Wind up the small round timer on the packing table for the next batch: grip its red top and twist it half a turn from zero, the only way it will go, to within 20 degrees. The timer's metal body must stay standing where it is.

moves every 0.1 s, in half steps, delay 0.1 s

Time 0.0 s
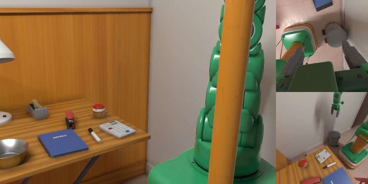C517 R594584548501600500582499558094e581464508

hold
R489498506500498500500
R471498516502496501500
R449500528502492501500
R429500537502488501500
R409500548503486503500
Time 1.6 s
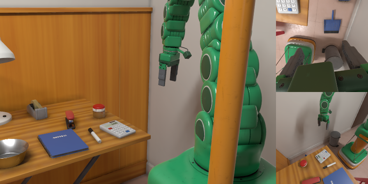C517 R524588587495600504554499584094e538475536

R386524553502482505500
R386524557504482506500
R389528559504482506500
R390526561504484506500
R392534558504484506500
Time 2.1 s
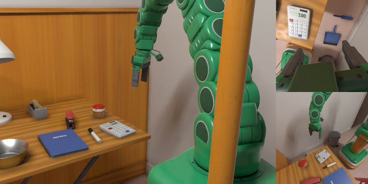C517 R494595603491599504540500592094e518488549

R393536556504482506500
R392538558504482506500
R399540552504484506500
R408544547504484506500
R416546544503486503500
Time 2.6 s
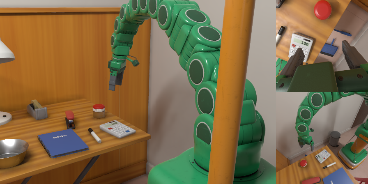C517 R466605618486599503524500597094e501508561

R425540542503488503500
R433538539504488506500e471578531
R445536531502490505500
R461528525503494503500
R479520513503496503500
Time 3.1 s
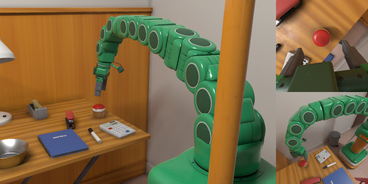C517 R449615627484599502515500599094e491529569

R495506507
hold
hold
hold
R500500500
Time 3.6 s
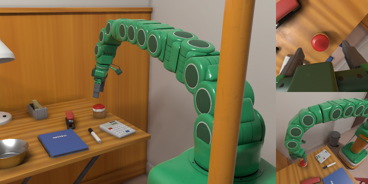C517 R449615628483598503514499599094e492529569

R501506498499500497495
R500520496499500493500
R501540492498500488500
R504558491498500484500
R503562493499500482500
R502554496498500484500
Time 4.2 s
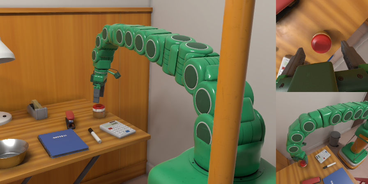C517 R449625626493600501514500599089e486540569

R503546499498500488500
R502532501501500494500
R499516502
hold
hold
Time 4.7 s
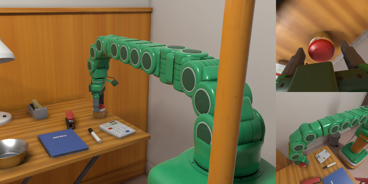C517 R450634626500600501514499599089e483549570

hold
R500500500500500500461
hold
hold
hold
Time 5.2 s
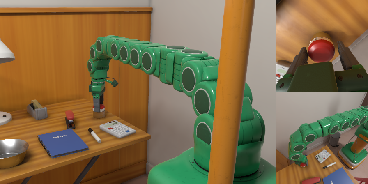C517 R450634626500600501514499599061e483549570

hold
hold
R499506497
R499518497
R499524497500508500500
R499526497500520500500
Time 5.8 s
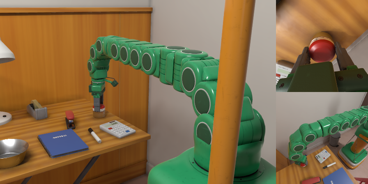C517 R450634626500600501516499599060e483549570

R498526499500538500500
R498526499500556500500
R499524497500570500500
R499526497500582500500
R499526497500590500500
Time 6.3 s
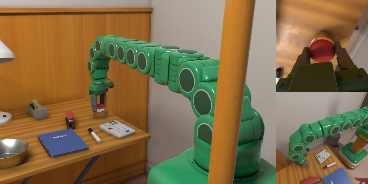C517 R450634625501600500571499570060e480549568

R499524497500592500500
R498524499500592500500
R499524497500592500500
R499524497500594500500
R499524497500594500500
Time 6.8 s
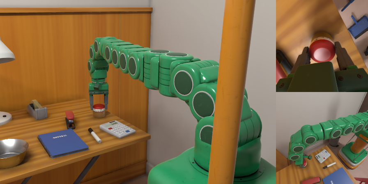C517 R449634625501600500600499492060e477553566

R498524499500594500500e495530496
R498524499500594500500e499520502
R498524499500592500500e501512503
R498524499500592500500e499512502
R498524499500592500500e498520499
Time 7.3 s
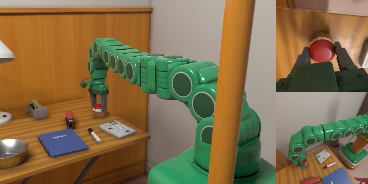C517 R448634625501600499566499425060e476555565

R498524499500592500500e499514502
R498524499500588500500e498516499
R498524499500580500500e500514500
R498524499500566500500e501506503
R498526499500550500500
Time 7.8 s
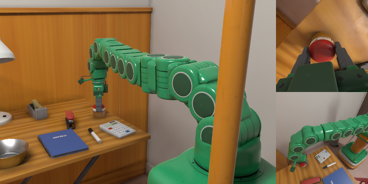C517 R448634626500600499492499400060e477554566

R498520499500534500500
R498508499
R498500499
hold
hold
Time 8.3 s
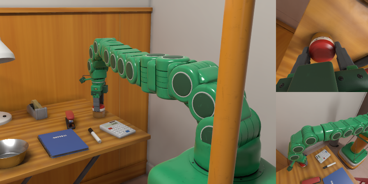C517 R448634626500600499481499402060e476555565

hold
R502500501500502500524
hold
R500500500500500500500
hold
R500498500
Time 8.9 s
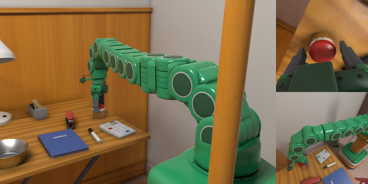C517 R448634626500600499481499402084e476555565

hold
R500494500
R501482498499500502500
R502468496498500506500
R503454497499500508500
R507440494499500508500
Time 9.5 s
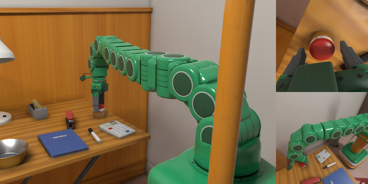C517 R448630625497600498481498402084e478547565

R510432491496500509500
R513434490496500509500
R517440490496500509500
R517452490497500507500
R517464492498500506500
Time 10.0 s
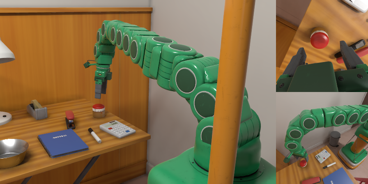C517 R452612623488599496481494402084e486529564

R511478494498500504500
hold
hold
hold
hold
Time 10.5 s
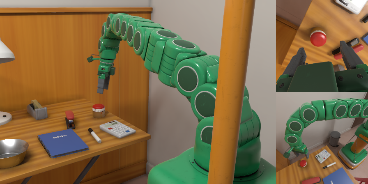C517 R453609622486599496481493402084e488525564

hold
hold
R500498500
hold
hold
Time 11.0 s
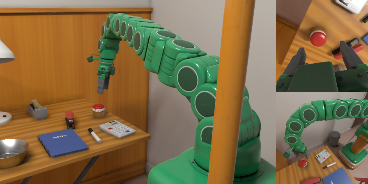C517 R453609622486599496481493402084e488525564

hold
hold
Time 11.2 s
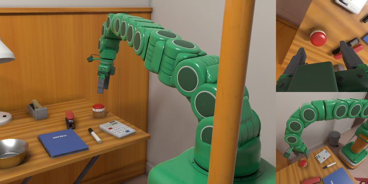C517 R453609622486599496481493402084e488525564

hold
hold
hold
hold
hold
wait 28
done
